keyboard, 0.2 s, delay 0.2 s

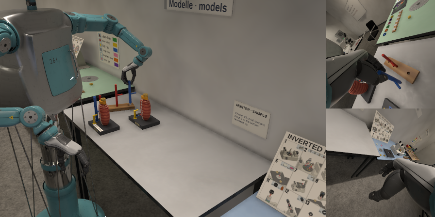R -301 574 777, 1 100 0, 97 -1 -24, 65, tips 15 7 125, 21 87 126, 4 87 125. L -207 556 1637, 0 100 -1, 100 0 -4, 8, tips 15 -34 124, 21 -57 126, 4 -57 126. Base. Camera 750, 0 41 91, 100 0 0

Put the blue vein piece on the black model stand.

R> x1 L> d3 s12 e6 x8
